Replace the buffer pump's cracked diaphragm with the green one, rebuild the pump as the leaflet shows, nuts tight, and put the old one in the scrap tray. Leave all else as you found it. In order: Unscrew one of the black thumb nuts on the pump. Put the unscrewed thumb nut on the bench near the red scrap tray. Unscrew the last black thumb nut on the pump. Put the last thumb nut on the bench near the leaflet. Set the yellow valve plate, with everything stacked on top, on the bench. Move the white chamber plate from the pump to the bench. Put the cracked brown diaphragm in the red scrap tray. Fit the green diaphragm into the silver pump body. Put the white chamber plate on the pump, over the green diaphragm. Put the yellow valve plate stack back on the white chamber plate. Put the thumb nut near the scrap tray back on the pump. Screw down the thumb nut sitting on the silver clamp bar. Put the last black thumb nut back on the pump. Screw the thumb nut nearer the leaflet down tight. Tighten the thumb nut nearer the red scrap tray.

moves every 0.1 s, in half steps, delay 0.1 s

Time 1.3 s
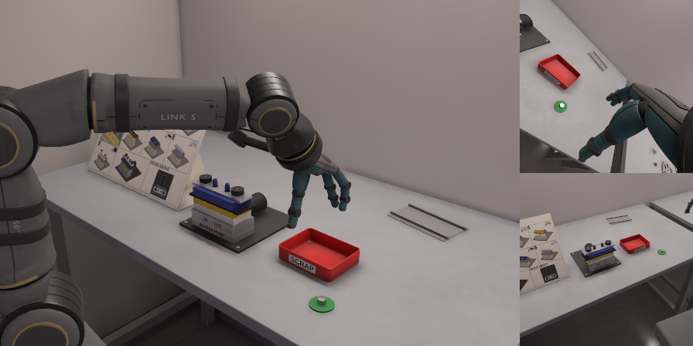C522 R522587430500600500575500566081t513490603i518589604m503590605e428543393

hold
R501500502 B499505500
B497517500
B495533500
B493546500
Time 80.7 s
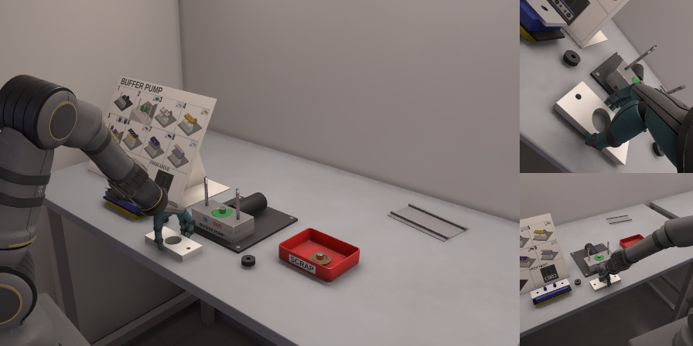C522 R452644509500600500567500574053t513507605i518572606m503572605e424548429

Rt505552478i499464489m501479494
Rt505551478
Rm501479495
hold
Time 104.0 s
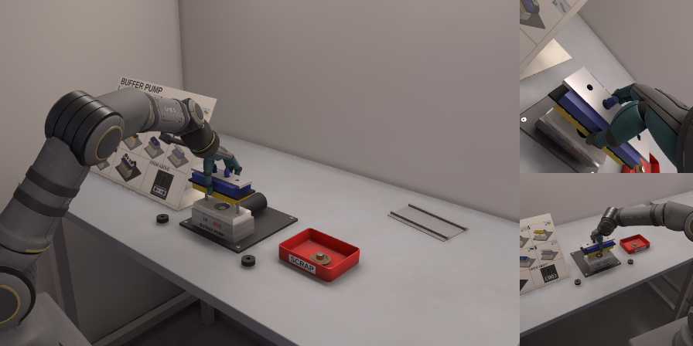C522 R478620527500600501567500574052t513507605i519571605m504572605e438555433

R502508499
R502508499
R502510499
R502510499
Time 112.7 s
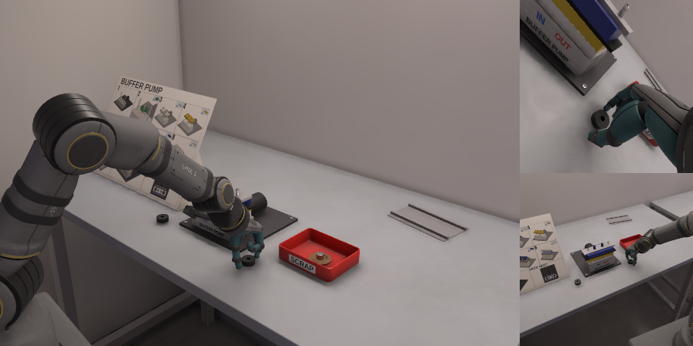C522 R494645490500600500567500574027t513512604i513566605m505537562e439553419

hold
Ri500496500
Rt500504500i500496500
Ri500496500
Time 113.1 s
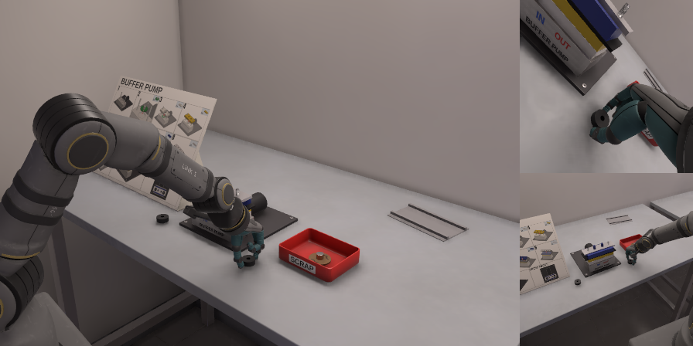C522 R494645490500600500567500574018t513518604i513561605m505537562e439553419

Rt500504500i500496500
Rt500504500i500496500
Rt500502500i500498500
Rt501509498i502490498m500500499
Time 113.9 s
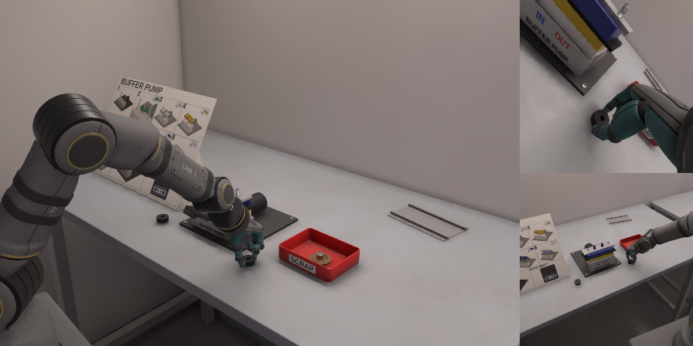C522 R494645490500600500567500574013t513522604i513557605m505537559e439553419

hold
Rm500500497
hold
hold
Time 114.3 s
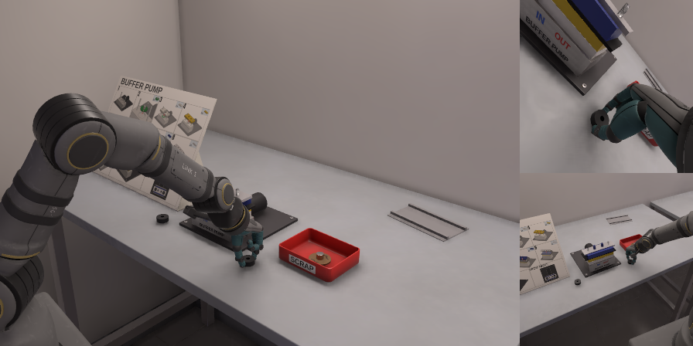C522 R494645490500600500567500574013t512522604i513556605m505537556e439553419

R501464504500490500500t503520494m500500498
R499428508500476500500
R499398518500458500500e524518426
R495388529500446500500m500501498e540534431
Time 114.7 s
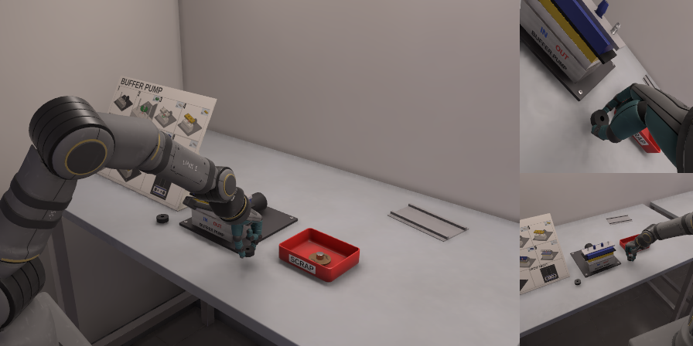C522 R494635492500600499557501582013t513522604i513556605m505537554e441553412

R493386543500434500500
R489390551500428500500
R486400564501426502500
R485412575501426502500
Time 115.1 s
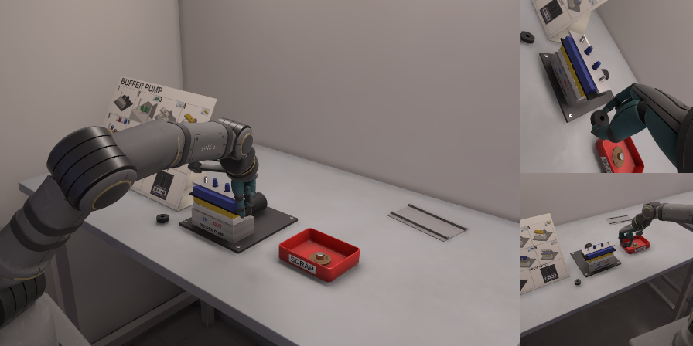C522 R492615501501600499517501598013t513522604i513556605m505538552e451562407

R482436585501434502500
R480464586500442500500
R484506568500456500500
R490536543500468500500
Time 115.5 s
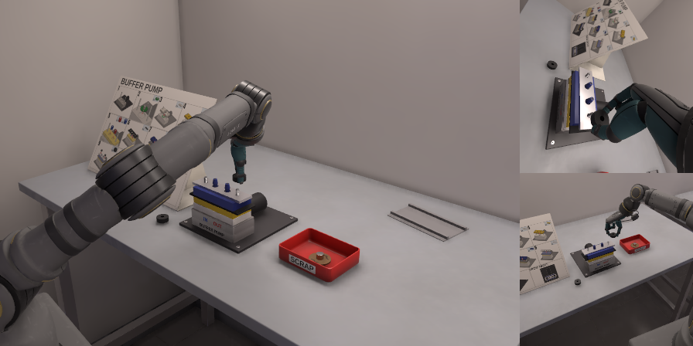C522 R489607515500600499479501598013t513522604i513556605m505538552e459572423

R496536518500482500500
R499518506
hold
hold
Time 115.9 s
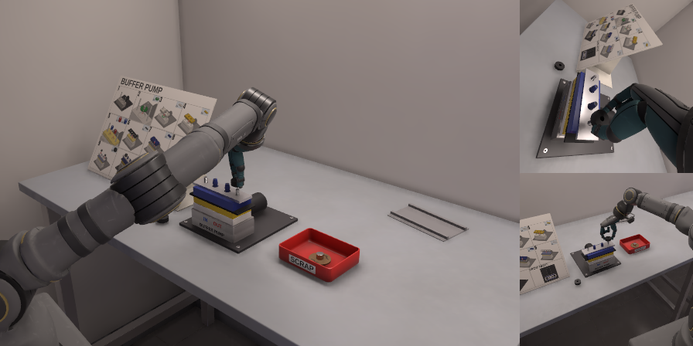C522 R488612518500600499471501596013t513522604i513556605m505538552e460576426

hold
R502500499
R502504499503502500500
R500508497
R500510497
R500510500
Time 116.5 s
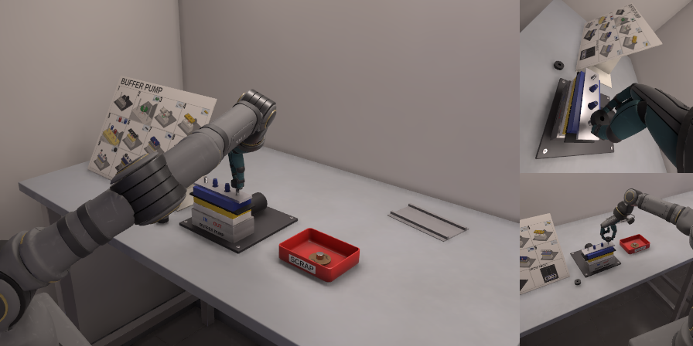C522 R488613518500600500472500596013t513522604i513556605m505538552e461576425

R500510500
R500512500
R502512499
R502512499
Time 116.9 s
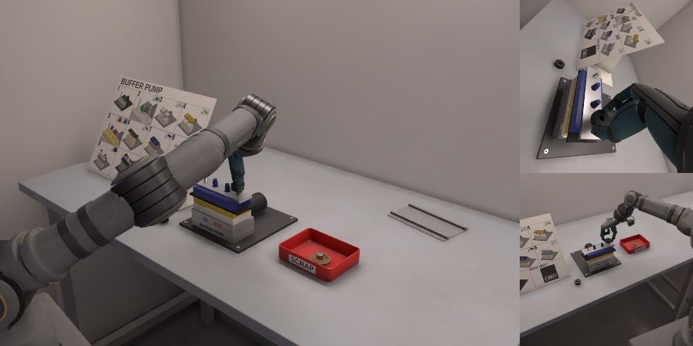C522 R488615518500600500472500596013t513522604i513556605m505538552e461576425

R500512500
hold
hold
R502498499
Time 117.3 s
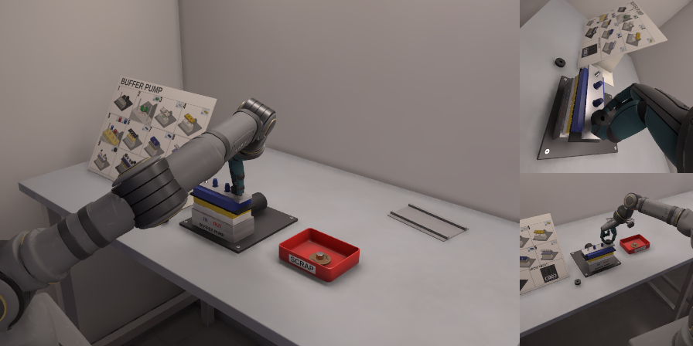C522 R488617518500600500472500596013t513522604i513557605m505538552e461577425

hold
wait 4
R500500497498546501500
R500500497498590501500
R500502497500622500500
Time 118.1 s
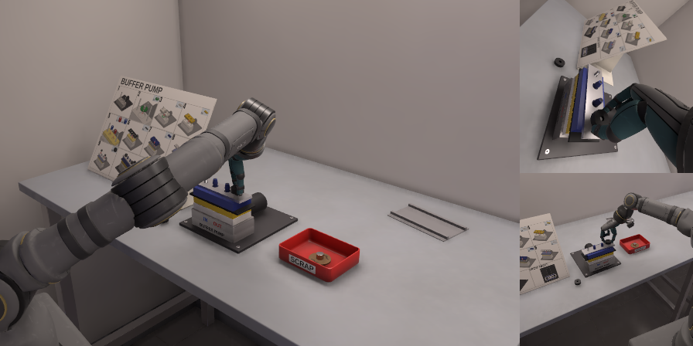C522 R488616518500600500487500599013t513522604i513557605m505538552e458570422

R500504497500628500500
R499504496500630500500
R499502496500630500500t505520494e401444564
R502500496500630500500
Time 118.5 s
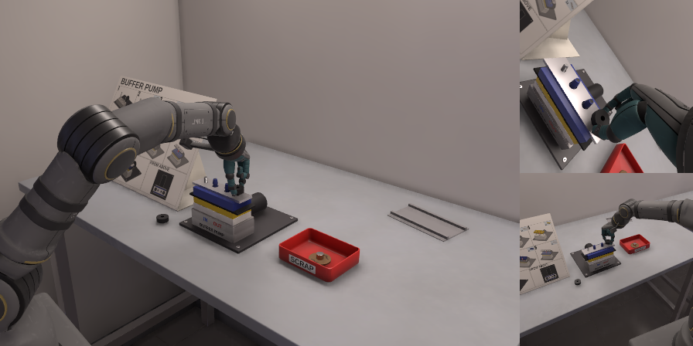C522 R488617518499600499562501579013t512522604i513557605m505538552e438554428

R502500496500630500500
R500502497499632498500
R500502497498624497500t501515496i501485496
R499502498498586497500t499505499i500495499
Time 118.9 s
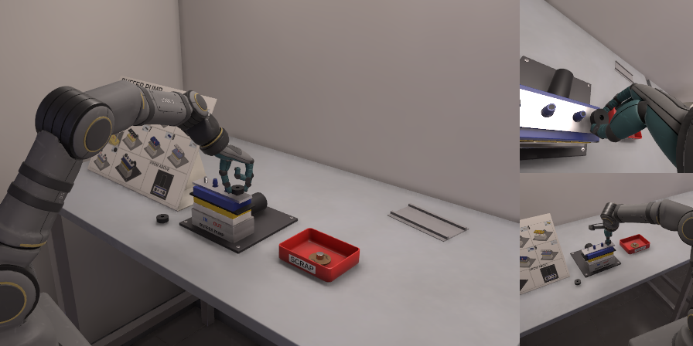C522 R488617517498600501600502509013t515522604i513557605m505538552e434557442

R500502497498542497500t499500500i500501500
R500502497t500499500i501502500
Rt500499500i501502500
Rt500499500i500503500
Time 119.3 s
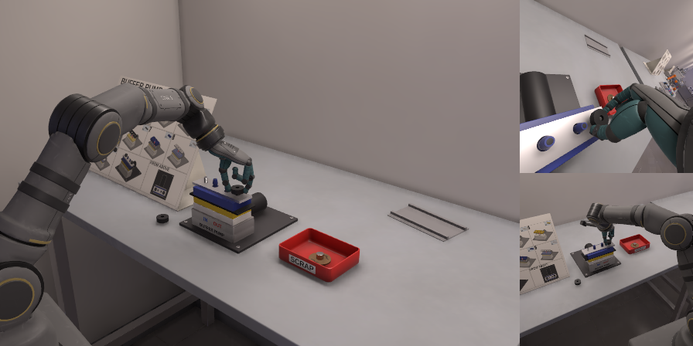C522 R488617517500600500598500481016t515520605i513558605m505538552e434559446

Rt499494499i500506500m500500502
Rt499493499m500499505
Rt498495500
Rt499498500m500500505
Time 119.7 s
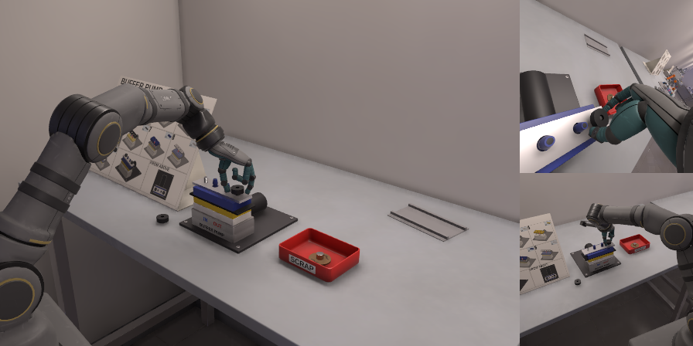C522 R488617517500600500598500481022t514515604i513563605m505538554e434559446

R500498500t499498500i499503500m500500505
R494496502t499493500i499508500m500500505
R488494504t500490500i500511500
R485494504
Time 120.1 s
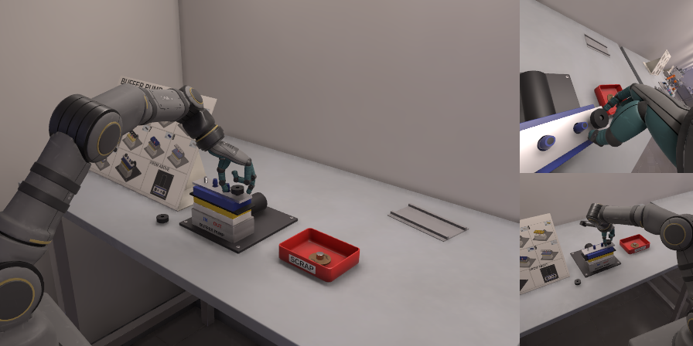C522 R487616517500600500598500482030t513510604i513569605m505537561e433559447

R490496503i500505500
R493498501
R492498499t500499500
R480500487
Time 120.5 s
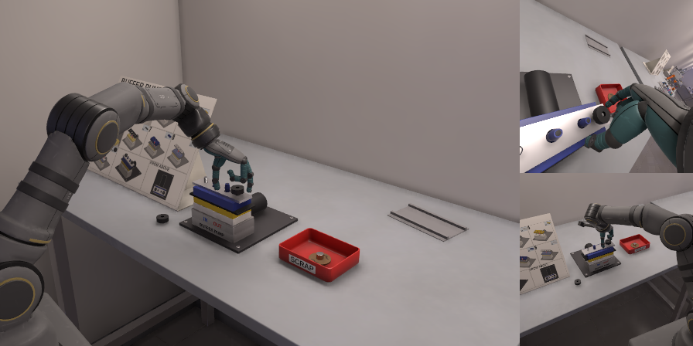C522 R485616518500600500598500482040t513503604i513576605m505537562e433559447

R468500479
R460500481
R457498493i500498500
R457500516
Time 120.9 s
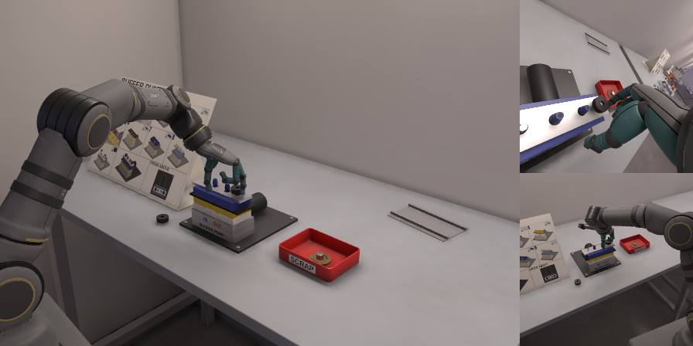C522 R479616515500600500598500481042t513503604i512578605m505537562e429555443

R463500537e504516522
R490500553i502495501
R523500556i503496501
R548502529i501499500
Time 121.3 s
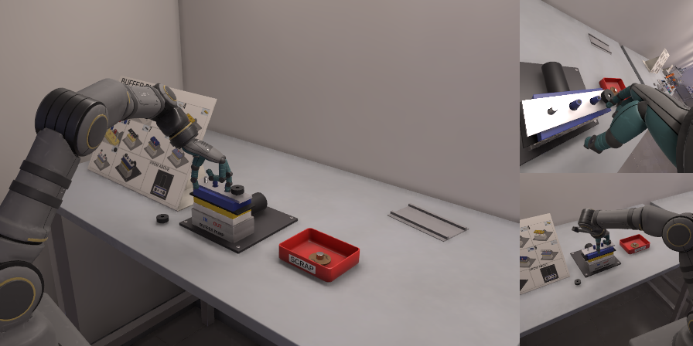C522 R474616522500600500598500481040t513503604i513574605m505537562e431560449

R552500495i500501500
R540500469i500502500
R523498457
R502500453i498504499
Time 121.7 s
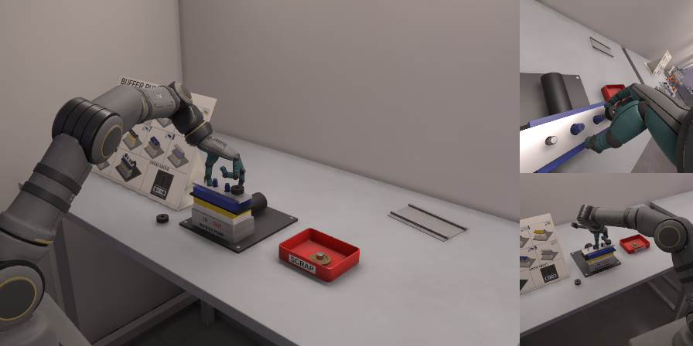C522 R482616523500600500598500482039t513503604i514573606m505537562e433561450

R484498457
R468498472i497498500
R459498489
R457500513i499496501
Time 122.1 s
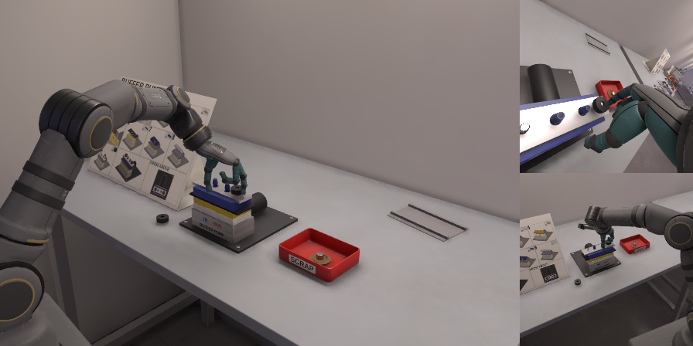C522 R479616515500600500598500482042t513503604i512579605m505537562e430555443

R463500537
R492500552i501496500
R522502554501500502500
R548502526i502500500
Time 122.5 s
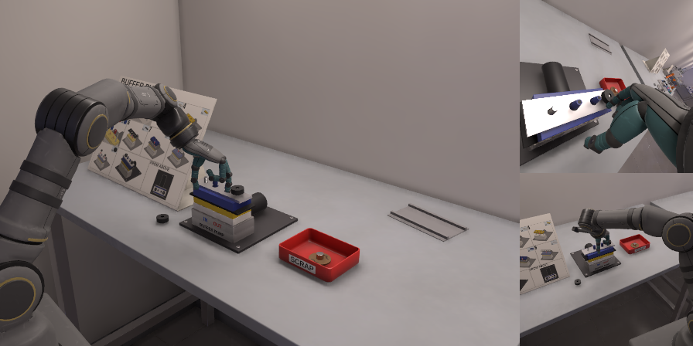C522 R474616522500600500598500481040t513503604i511574605m505537562e431560449

R555500496i501502500
R541498468
R523498457i500503500
R500498452i498504500
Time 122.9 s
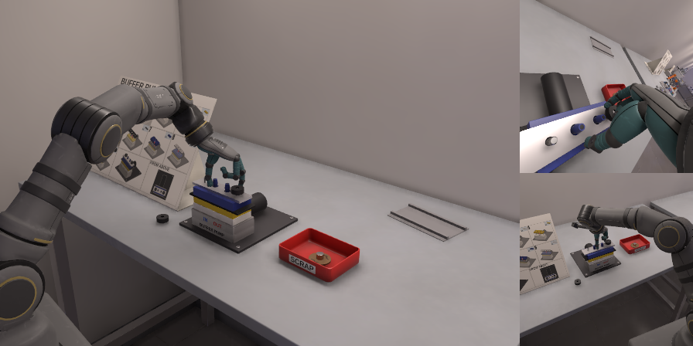C522 R482616522499600501598501482040t513503604i515574606m505537562e433560448

R483498458i498501500
R466500473i497499500
R460500491i498497500
R458500515i499496500
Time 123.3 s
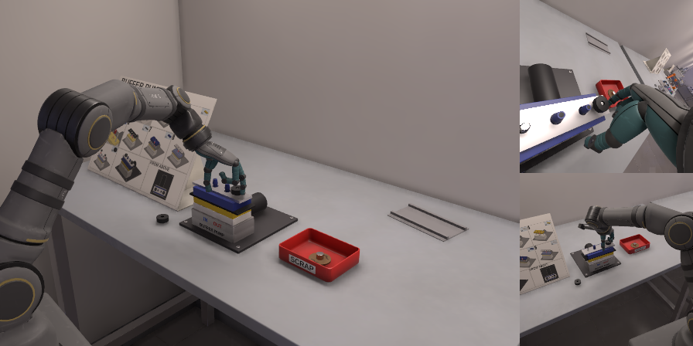C522 R479616515500600501598500481043t513503604i512580605m505537562e429555443

R463498534i500495500e503514523
R491500550
R523500553i502497501
R548502529i502500500
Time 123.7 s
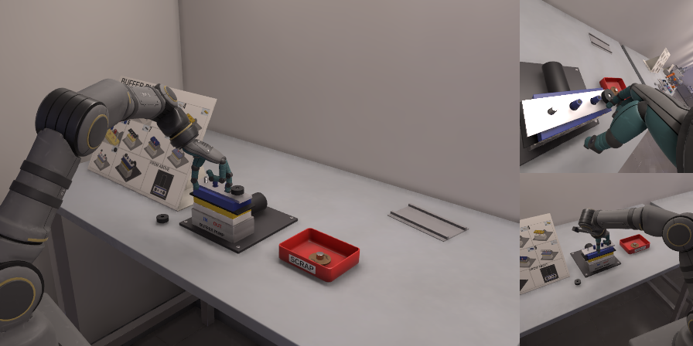C522 R474616520500600501598500481041t513503604i511575605m505537562e430557447

R553500497i502502500
R541500468
R524498459i500504500
R510500464
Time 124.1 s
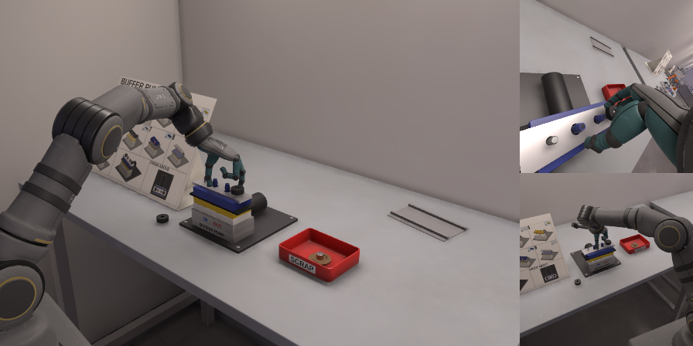C522 R482617522499600501598501482040t513503604i515574605m505537562e433560448

Ri498502500
Ri498499500
Ri498498500
Ri498497500
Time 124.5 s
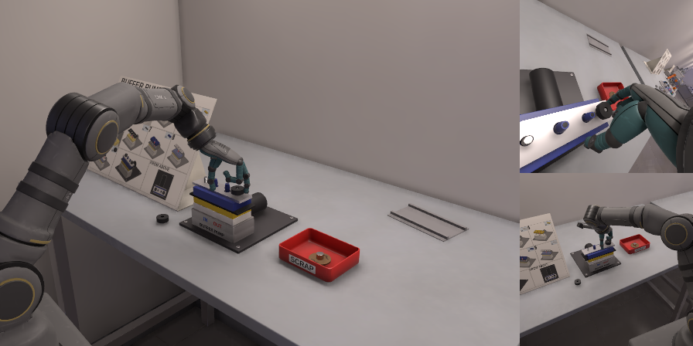C522 R483617518500600500598501481042t513503604i512578605m505537562e433559446

R500498497
R492498486i500497500
R480496477i500496500
R468498479
R459498493i500496501
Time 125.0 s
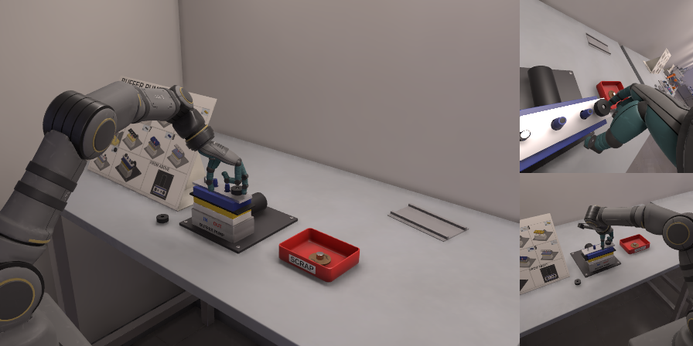C522 R481616516500600501598500481042t513503604i512577605m505537562e431556443

R458500515i501497501
R464500535
R492500549
R523500553
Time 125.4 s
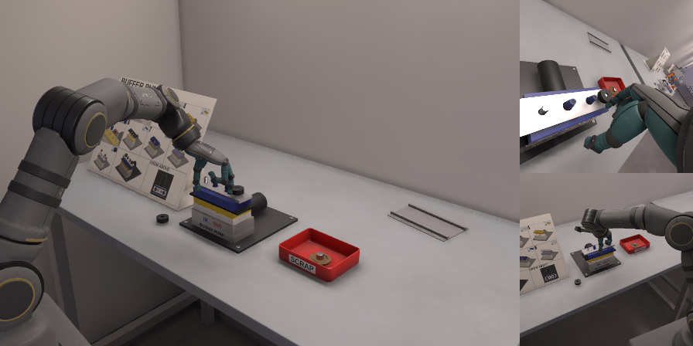C522 R474616519500600501598500481040t513503604i512574606m505537562e430557447

R546500527i501501500
R553500497i500502500
R541500468
R523500454
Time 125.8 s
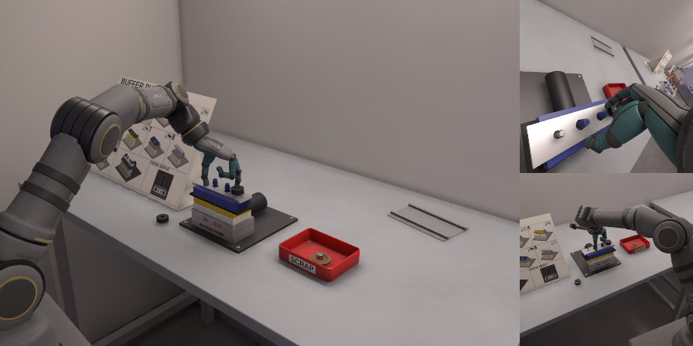C522 R481617523499600500598501481039t513503604i514572606m505537562e433561450

R500500452i498504499e498472461
R483498458
R466498473
R460498491i499496500
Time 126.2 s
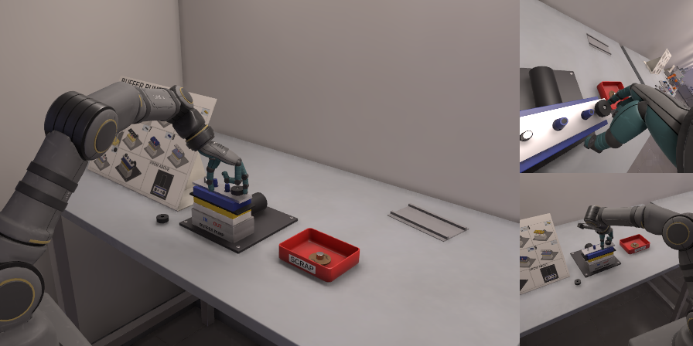C522 R481617516500600501598500482042t513503604i512579605m505537562e431556443

R458500515i500496500
R464500535
R491500550i501496500
R522500554i502497501
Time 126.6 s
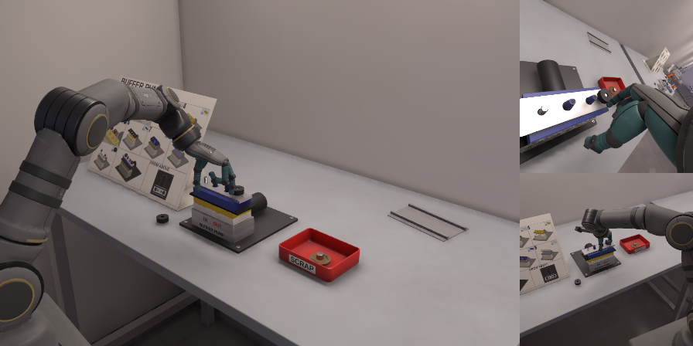C522 R474616519500600501598500481041t513503604i511575605m505537562e430558447

R548502529i501500501
R553500497
R541498468i500503500
R521498456
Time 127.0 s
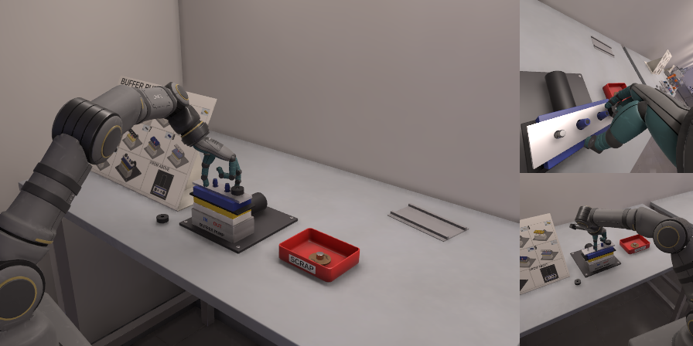C522 R481617523499600500598501482039t513503604i513572606m505537562e433561449

R501498456i498504499
R485498464i498501499
R476498478i498498500
R471500485i498496500
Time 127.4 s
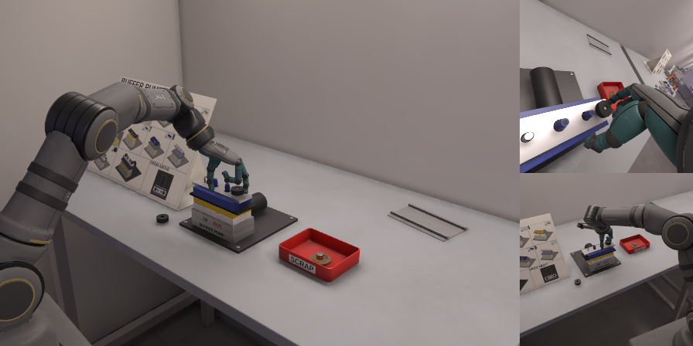C522 R481617517500600501598500482043t513503604i513580605m505537562e431557444

R468500484i499494501
R473498481i500492501
R513498480
R554498488i501499500
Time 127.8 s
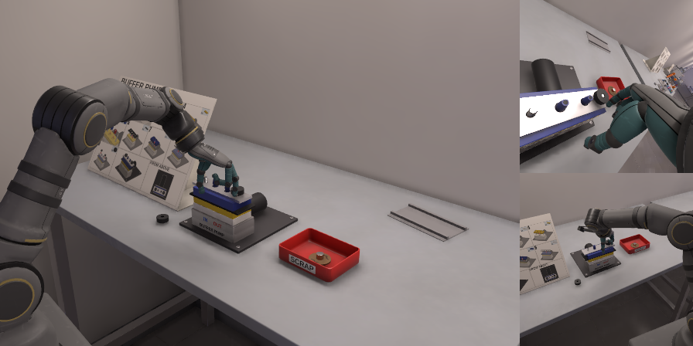C522 R477617514500600501598500481041t513503604i512576605m505537562e429555442

R562500528
R536500566
R499502554i500501500
R478502517
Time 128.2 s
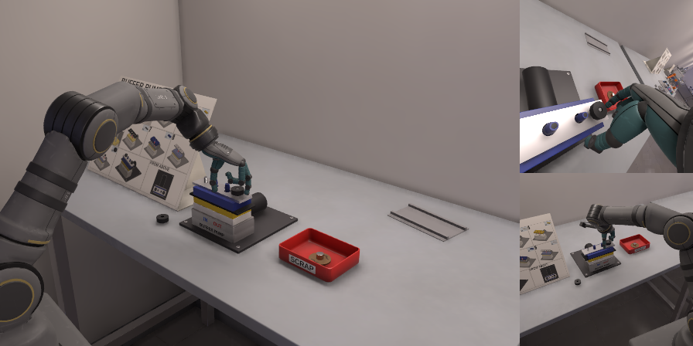C522 R485617520499600500598501481040t513503604i513575605m505537562e434561449

R477498483
R484498477
R487498477e497484480
R484498479i498493501
